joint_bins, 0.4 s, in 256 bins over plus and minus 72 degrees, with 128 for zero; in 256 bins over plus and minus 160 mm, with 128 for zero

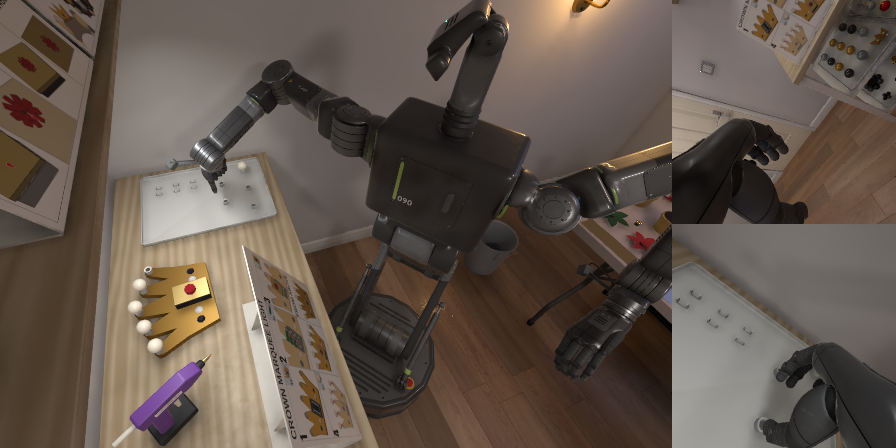R joints 95 115 -120 103 50 -88 128, 99 -684 95, 0 0 -100, -64 -77 0, 46, tips 15 16 124, 24 77 126, 6 78 126, -10 40 66, -22 40 59. L joints 39 138 -114 139 58 26 -30, 113 433 162, 36 27 -89, -77 63 -11, 60, tips 15 -9 124, 21 -84 125, 4 -84 125, -12 -85 122, -27 -84 111. Torso joints 374. Base. Camera 632 90 896, -58 -31 -75, -53 85 5

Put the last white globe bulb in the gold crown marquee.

123 147 130 123 127 137 120 123 128 128 128 128 128 128 128 128 128 128 128 128 128 128 128 128 128 128 128 128 128 128 159 128 128 128 128 128 128 128 128 128 128 128 128 128 128 128 127 128 128 128
